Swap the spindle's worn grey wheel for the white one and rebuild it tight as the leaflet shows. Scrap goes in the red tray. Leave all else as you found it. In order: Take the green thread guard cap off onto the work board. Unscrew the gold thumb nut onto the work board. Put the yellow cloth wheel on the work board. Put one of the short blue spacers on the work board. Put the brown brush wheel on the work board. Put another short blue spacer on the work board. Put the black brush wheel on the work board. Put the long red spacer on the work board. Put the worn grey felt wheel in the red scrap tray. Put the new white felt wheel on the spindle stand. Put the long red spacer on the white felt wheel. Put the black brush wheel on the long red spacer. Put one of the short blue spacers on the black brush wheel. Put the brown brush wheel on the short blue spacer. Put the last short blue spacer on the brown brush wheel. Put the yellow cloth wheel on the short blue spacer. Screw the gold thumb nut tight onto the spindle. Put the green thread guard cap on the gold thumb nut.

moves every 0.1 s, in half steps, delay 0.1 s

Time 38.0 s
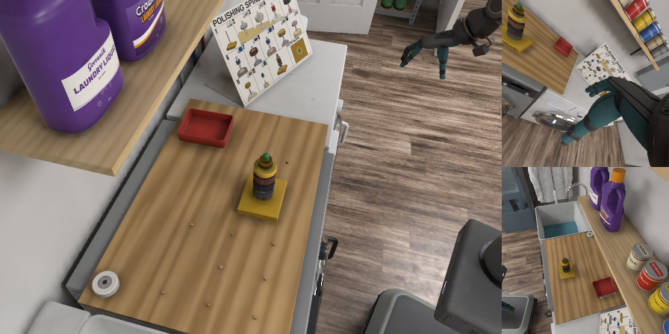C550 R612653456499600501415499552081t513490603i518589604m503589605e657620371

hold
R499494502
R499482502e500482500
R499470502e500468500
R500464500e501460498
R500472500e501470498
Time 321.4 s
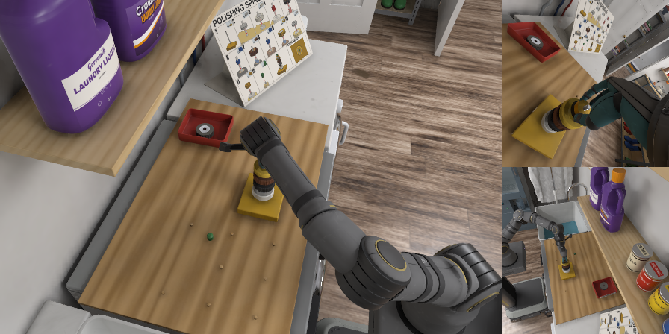C550 R513686404501600501530498595021t510523604i517558605m498557604e549644312

R504498500500526500500
R504498500500526500500
hold
hold
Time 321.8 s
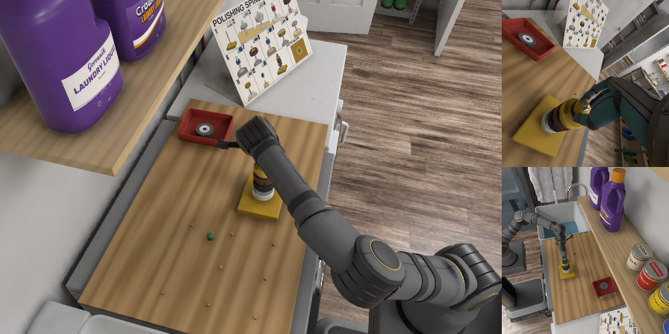C550 R513686404501600501539498592021t511523604i517558605m498556604e548646314

hold
hold
Rt507532486i500481494m506484493
R504498500498500499500t503512497i500494499m503495499e497506501
R503498499t500499500i500501500m499500500
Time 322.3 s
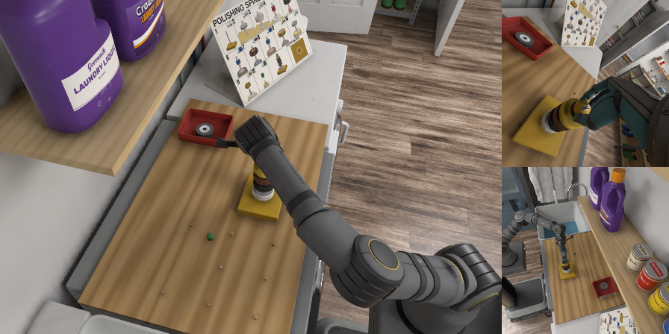C550 R513686404501600501541498591022t511523604i518558605m500557604e547646314

R501498498500498500500t500499500i499501500m497500500
Rt500499500i499502500m498501500
Rt500499500i499502500m499502500
R502500501t501492500i499505500m501507500
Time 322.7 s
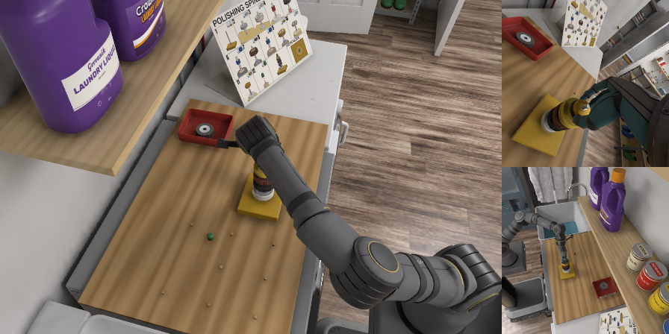C550 R513686404501600501540498592027t510521604i518562606m498559605e547647314

Rt502490500i501509499m503510500
Rt502492500i502509499m505508500
Ri503504500m504503500
R499496502i502498500m505500500
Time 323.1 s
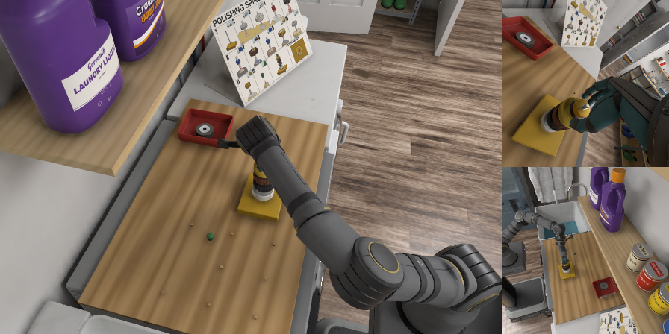C550 R513686404501600501540498592044t512512604i518570605m501568605e547647314

R502480501
R502460501
R499438497
R491426491498498499500
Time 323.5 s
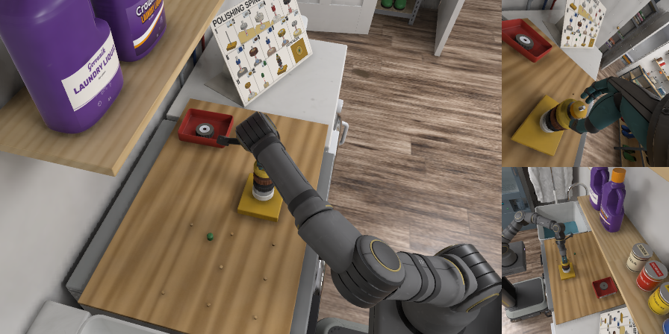C550 R513683404501600501540498592044t512511604i520567605m505567605e547646314

R474434477498482499500
R456450460500462500500
R434474434500440500500
R418494413500424500500
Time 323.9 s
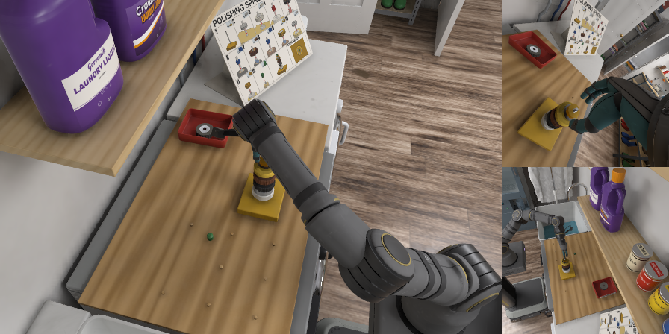C550 R509673400501600501529499596044t512511604i520567605m505567605e550642314

R407516403500406500500e543468446
R404538401500396500500e546466454
R408564406499402502500
R417588415499420502500
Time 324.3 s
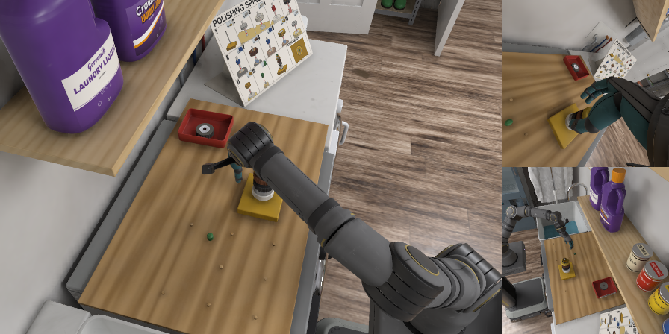C550 R495676386501600502479499598044t512511604i520567605m505567605e556637307

R431612430499448502500
R444626444500472500500
R460636462
R473634474
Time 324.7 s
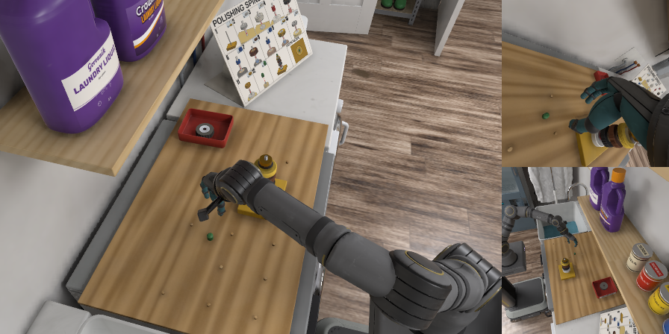C550 R484690376500600502453499588044t512511604i520567605m505567605e558637303

R484614487
R492588493499500502500
R496556498
hold
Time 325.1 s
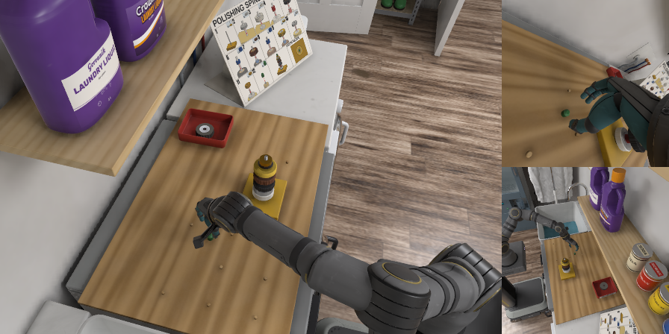C550 R481710372501600502451499587044t512511604i520567605m505567605e553644302

hold
hold
hold
hold
R499512506t500501500i500499500m500499500
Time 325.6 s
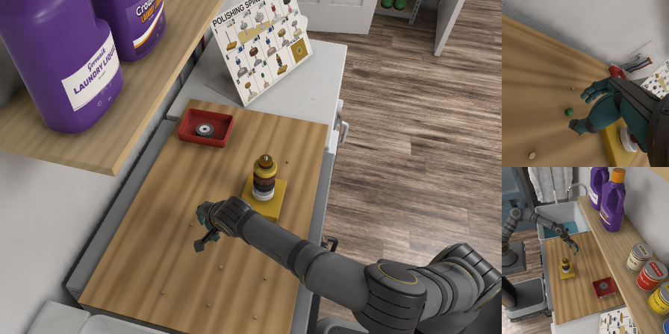C550 R481713372500600501451499587044t512511604i520567605m505567605e553645302

R498524512t501512499i500494500m500495499e489516503
R497540514t500502500i500498500m500498500
R498550512t501508500i500496500m500496500
R498552508t502523494i499488498m500488497
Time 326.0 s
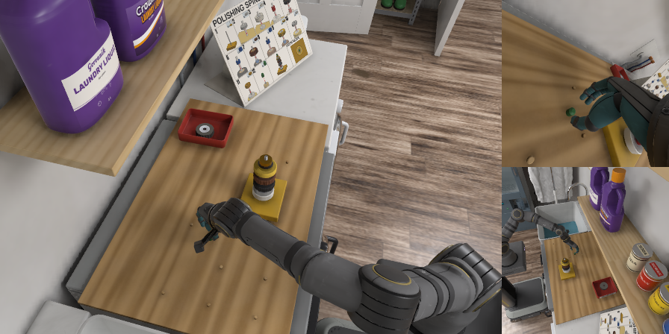C550 R480717374500600501451499587035t513517604i520564605m505564605e551646303

R499548506t500504500i500498500m500498500
R499534502t499493501i500502501m500502501
R499518502
hold
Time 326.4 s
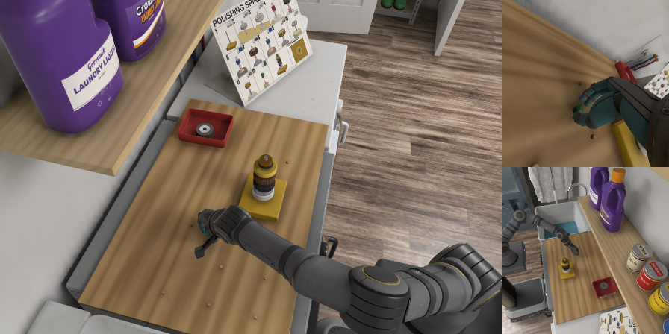C550 R480724374500600501451499587027t513521604i520561605m505561605e549650304

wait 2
Rt500504500i500496499m500497500
Rt500509500i500490499m500492500
Rt500513500i500487500m500488500
Rt500509500i500492500m500491500
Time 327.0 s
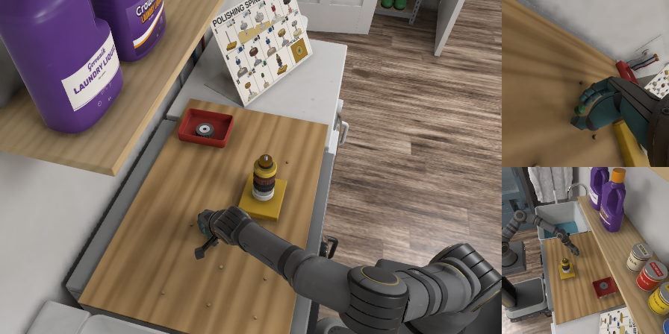C550 R480725374500600501451499587028t512519604i520559605m505560605e549650304

Rt501505499i500499499m500498499
Rt501500500i500497500m500498500
R501496503t500502499m500498499
R501478503t501509498i499494499m500494499
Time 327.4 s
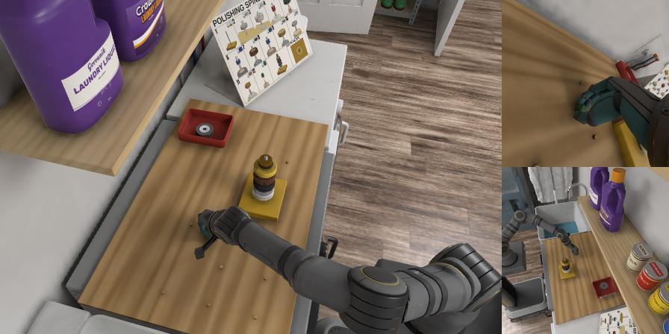C550 R480724374500600501451499587013t513527604i520552605m505553605e549650304

R501454503t501517494i498492497m500492497
R503416504t502515495
R508382507t501515495i499493498m500492497
R520354518
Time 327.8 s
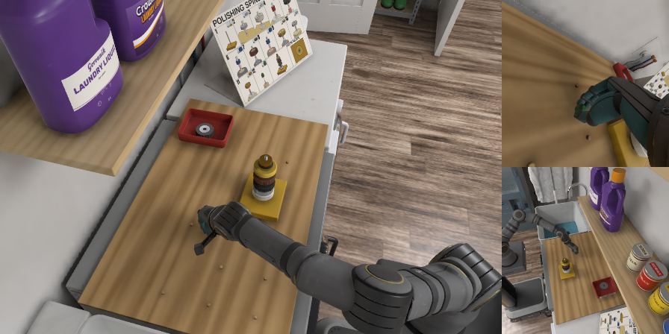C550 R480719375500600501451499587008t513529604i519549605m505551605e550648304

R535340531i499492497e543436510
R557344550502500501500t502516494i498491497m499491496e549432515
R576358565502498501500i498492497e555432521
R594384582504496502500
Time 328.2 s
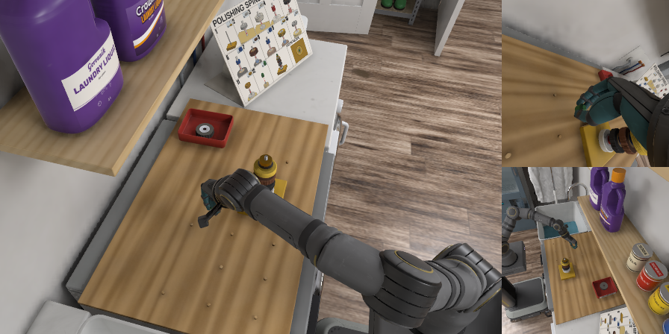C550 R484695378500600502451498587007t513529604i520549605m506550605e557638305

R606412593505496503500
R613442601505496503500
R613466601506496501500
R597484588
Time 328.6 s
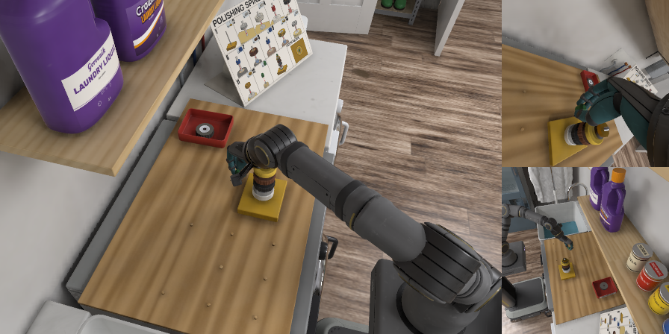C550 R500679392498600504449495586007t513530604i520549605m505550605e566627310

R576494569504498500500
R547498544
hold
hold
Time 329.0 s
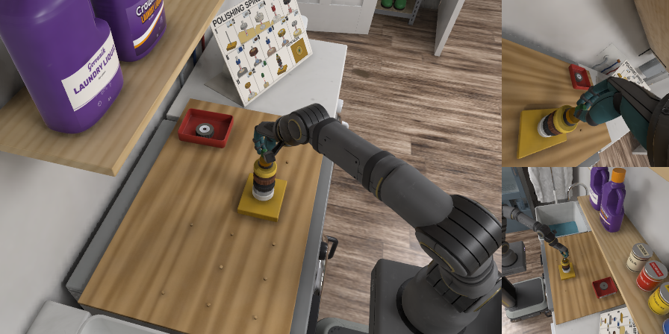C550 R513677404497600506448493585007t513530604i520549605m505550605e573621316

hold
hold
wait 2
R496506503
R495512502
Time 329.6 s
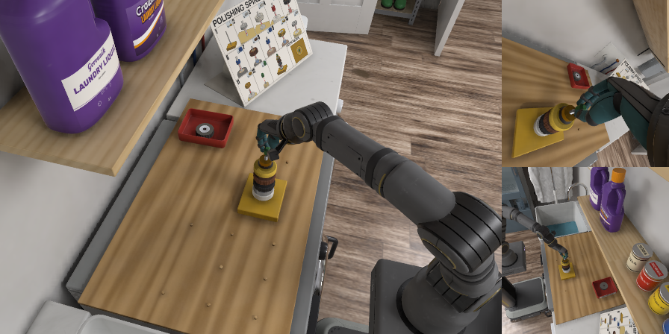C550 R514677405497600507448493585007t513530604i520549605m505550605e574621317

R495514502
hold
R497504501
hold
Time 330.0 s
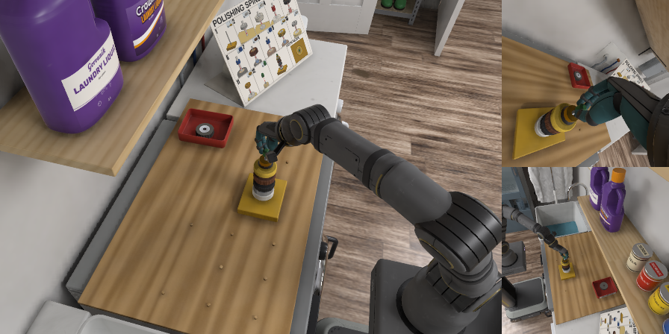C550 R513679405497600507448493585007t513530604i520549605m505550605e573621317

hold
Rt501516494
hold
hold
hold
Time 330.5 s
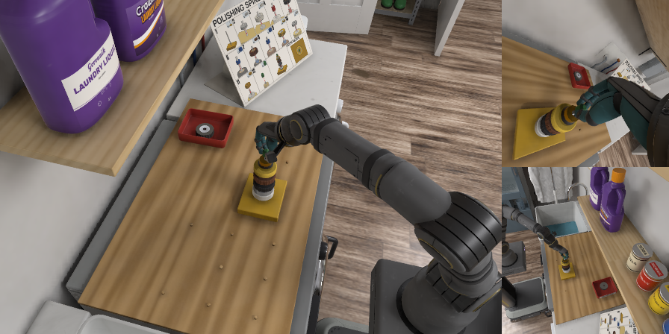C550 R513679405497600507448493585007t513530604i520549605m505550605e573621317

R501502503
R501506503
R501508503
R501512503
R501512503
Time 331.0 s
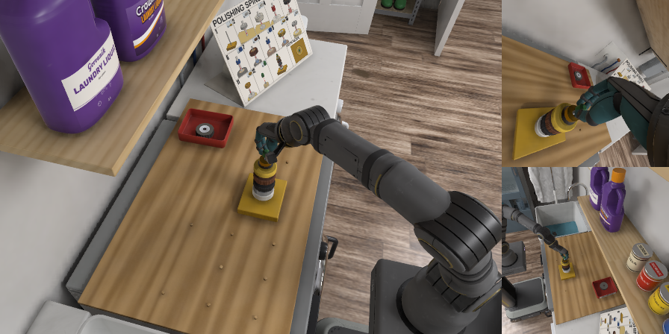C550 R513680405497600507448493585007t513530604i520549605m505550605e573621317

R501510503
hold
hold
hold
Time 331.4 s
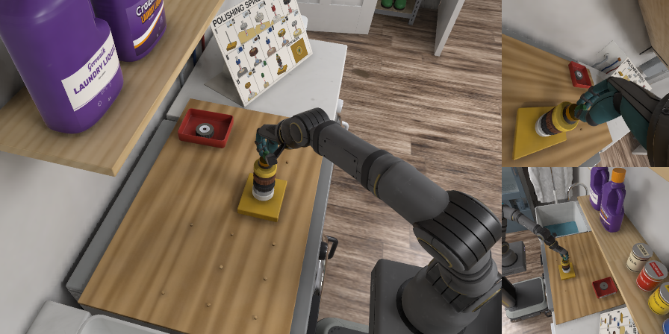C550 R514681405497600507448493585007t513530604i520549605m505550605e572621318

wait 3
R499506502
R500512500
R500518500
R501518503
hold
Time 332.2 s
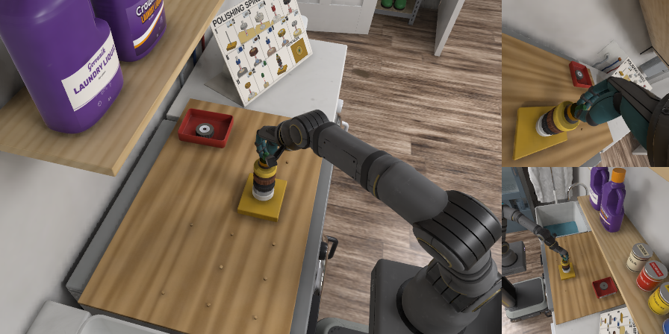C550 R514682405497600507448492585007t513530604i520548605m505550605e572621318

hold
R499512502
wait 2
R499502502
R499494502
hold
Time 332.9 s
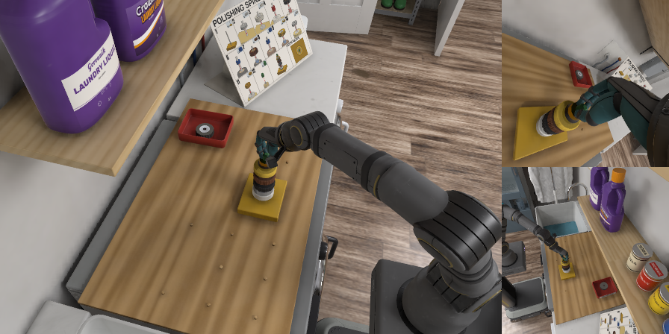C550 R514683405497600507448492585007t513530604i520548605m505549605e572621318

R499494502
hold
hold
hold
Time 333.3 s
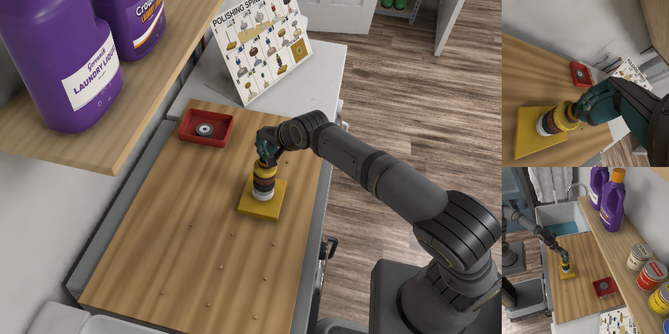C550 R514682405497600507448493585007t513529604i520548605m505550605e572621318

R499496502500498500500t500512496i499495498m500494497
R499496502500496500500t500504499i500498499m500498499
R499494502500494500500t500499500i500501500m500501500
R499490502t500499500i500501500m500501500
R499478502t500499500i500502500m500502500
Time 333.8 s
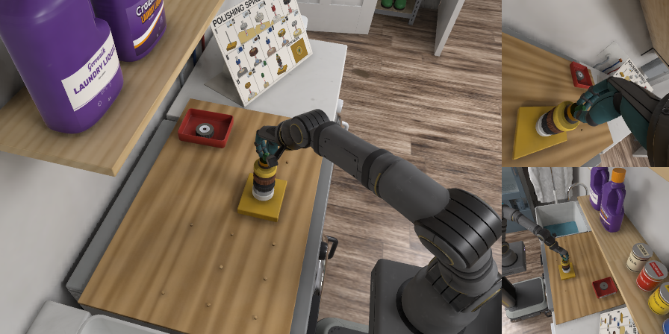C550 R514682405497600507446493584010t513527604i520550605m505551605e573621318

R500462500t500499500i500502500m500502500
R503436499t500495500i500506500m500506500
R507416495t500489500i500512500m500511500e515494490
R519406486t500485500i500516500m500515500e525492480
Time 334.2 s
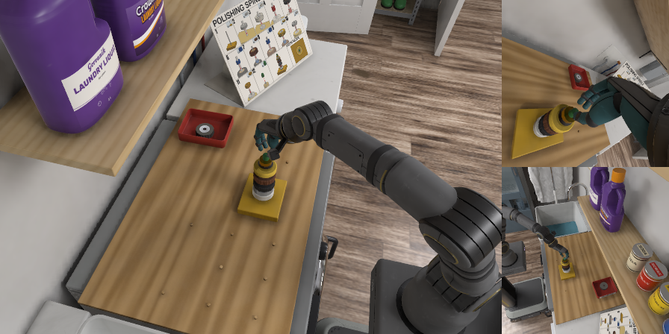C550 R514675405497600507446493584018t513524605i520554605m505555605e574620318

R533412470t500482500i500518500m500517500e536490467
R548426455t500481500i500518500m500518500e545492452
R560442446t500481500i500519500m500518500e545498440
R558458450t500483499i500516499m500517500
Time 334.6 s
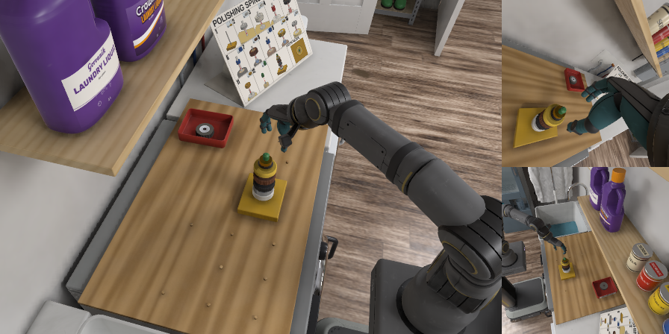C550 R519662401497600507446492584059t513503605i520575606m505575606e579619314

R550468459
R532480474i500504499
hold
hold
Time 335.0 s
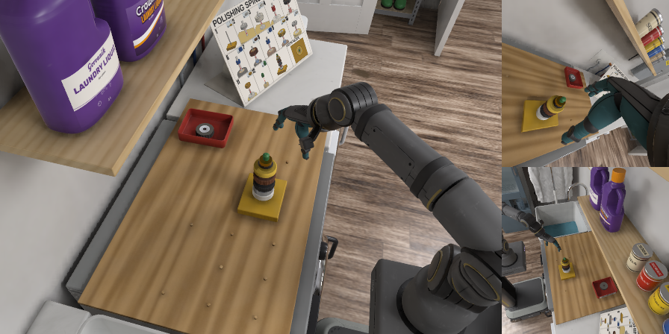C550 R526657394497600507446492584081t513490603i520589604m505589606e584619305

Rt500499500
hold
hold
hold
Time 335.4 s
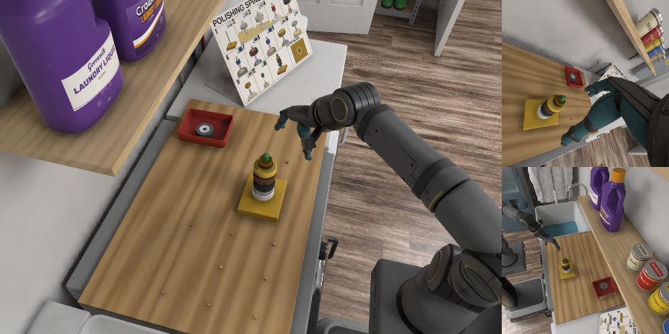C550 R527656394497600507446493584081t512489603i520589604m505589606e585620304

hold
hold
hold
hold
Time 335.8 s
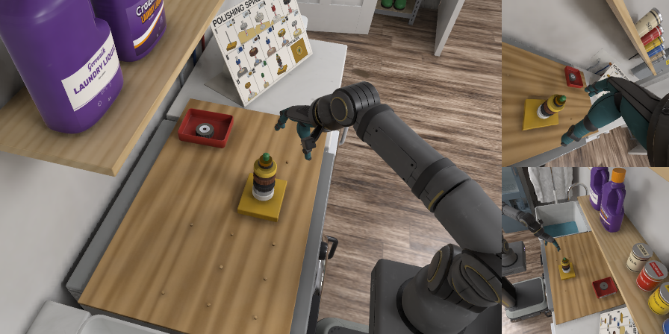C550 R527656394497600507446493584081t513489603i520589604m505589606e585620304

done
